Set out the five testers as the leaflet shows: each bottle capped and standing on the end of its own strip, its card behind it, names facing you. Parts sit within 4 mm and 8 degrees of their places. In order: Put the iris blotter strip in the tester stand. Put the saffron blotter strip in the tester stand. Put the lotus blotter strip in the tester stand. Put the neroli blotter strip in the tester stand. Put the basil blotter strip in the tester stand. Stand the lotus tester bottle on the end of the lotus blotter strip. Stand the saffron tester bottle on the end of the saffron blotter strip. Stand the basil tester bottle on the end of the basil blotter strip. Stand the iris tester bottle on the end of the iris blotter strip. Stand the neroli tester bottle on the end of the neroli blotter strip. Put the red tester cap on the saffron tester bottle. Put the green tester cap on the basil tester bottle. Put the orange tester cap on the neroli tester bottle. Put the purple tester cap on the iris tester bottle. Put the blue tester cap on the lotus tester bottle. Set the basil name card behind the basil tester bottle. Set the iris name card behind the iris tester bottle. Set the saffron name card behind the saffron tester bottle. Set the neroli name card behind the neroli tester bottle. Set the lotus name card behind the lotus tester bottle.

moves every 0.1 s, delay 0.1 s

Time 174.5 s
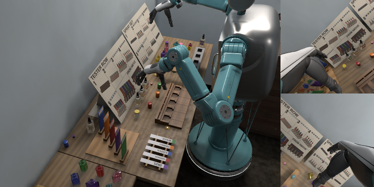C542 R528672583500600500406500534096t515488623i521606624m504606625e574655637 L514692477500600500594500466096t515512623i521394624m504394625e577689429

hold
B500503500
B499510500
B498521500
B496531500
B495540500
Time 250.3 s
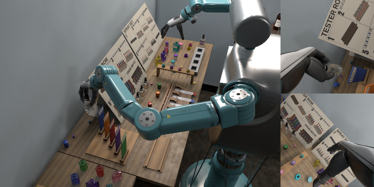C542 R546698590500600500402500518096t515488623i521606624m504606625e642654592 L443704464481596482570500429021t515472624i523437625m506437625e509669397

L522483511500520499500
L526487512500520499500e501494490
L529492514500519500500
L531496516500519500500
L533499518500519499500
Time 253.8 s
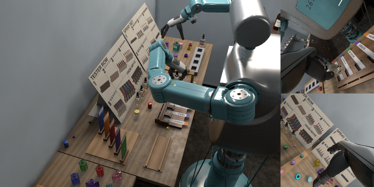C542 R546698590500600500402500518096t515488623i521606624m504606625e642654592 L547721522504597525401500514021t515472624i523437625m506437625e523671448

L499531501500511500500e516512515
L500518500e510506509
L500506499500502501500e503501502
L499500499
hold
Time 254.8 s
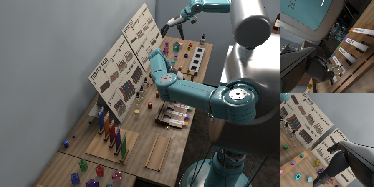C542 R546698590500600500402500518096t515488623i521606624m504606625e642654592 L547734522508597524405500531021t515472624i523437625m506437625e529676453

L500514498
L501511499500500501500
L501507500
hold
hold
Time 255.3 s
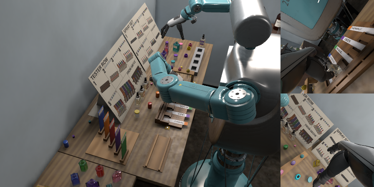C542 R546698590500600500402500518096t515488623i521606624m504606625e642654592 L547739522507597523405500531021t515472624i523437625m506437625e531678454

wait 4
L500494500t503480494m500509497
L500487500
L500487500
L500493500
L500497500
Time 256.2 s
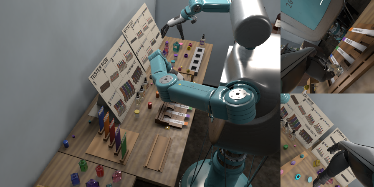C542 R546698590500600500402500518096t515488623i521606624m504606625e642654592 L547735522507597523405500531021t516472624i523437625m507437625e530677454

hold
L500499500
hold
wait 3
L499504500500501499500
L499509501501502498500
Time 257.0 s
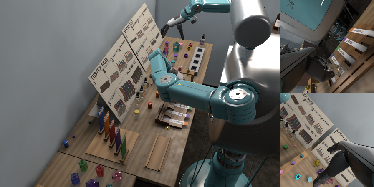C542 R546698590500600500402500518096t515488623i521606624m504606625e642654592 L547735522507597523405500531021t516472624i523437625m507437625e529676453

L500510501
L500509500
L499509499
hold
hold
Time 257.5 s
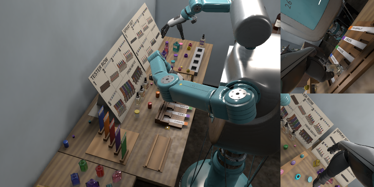C542 R547698590499600500402500518096t515488623i521606624m504606625e642654592 L547737523510596524405501533020t514472624i523437625m507437625e532678455

hold
hold
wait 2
L498500497
L498493497
L499492499
